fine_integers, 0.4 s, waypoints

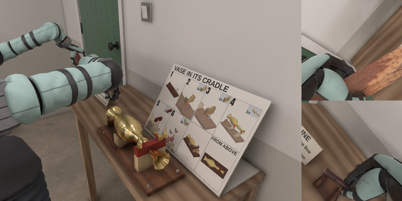R 589 74 86, -4 4 -100, 99 -13 -5, 6, tips 12 30 105, 17 48 106, 4 49 105. L 596 332 192, 0 0 -100, -97 23 0, 31, tips 12 -17 105, 18 -61 105, 3 -62 105. Base. Camera 37 -696 522, 66 62 -44, 68 -73 0
58903,7373,8558,-23180,-20377,97,595,1240,2983,10450,1721,4791,10553,381,4885,10548,59648,33229,19201,19444,-24623,-21,3121,1210,-1743,10457,1807,-6056,10497,318,-6192,10488,0,0,0

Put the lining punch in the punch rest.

60205,8856,4919,-24547,-19567,92,0,1226,4243,10056,1674,4028,10247,350,4371,10356,59662,33129,19335,19451,-24637,13,1613,1460,-4742,9460,1727,-4195,9991,355,-5184,10219,-8,9,4
